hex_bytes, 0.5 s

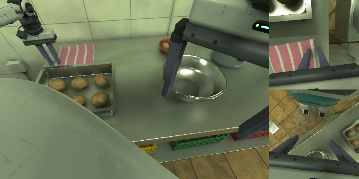R 121 200 125, 0 100 0, -80 0 60, 128. L -427 441 559, 1 100 0, -98 1 -20, 27. Camera 454, 0 77 64, 100 0 0

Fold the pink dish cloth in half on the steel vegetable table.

800800800800800800000801801847800800800C98
